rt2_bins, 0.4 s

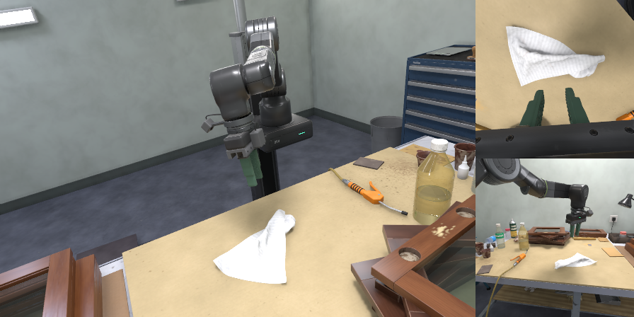R 683 -423 991, 16 6 -99, -69 72 -7, 31. Camera 1288 -685 1356, -85 32 -42, 41 90 -15

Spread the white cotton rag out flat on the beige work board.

0 118 131 136 137 134 119 184
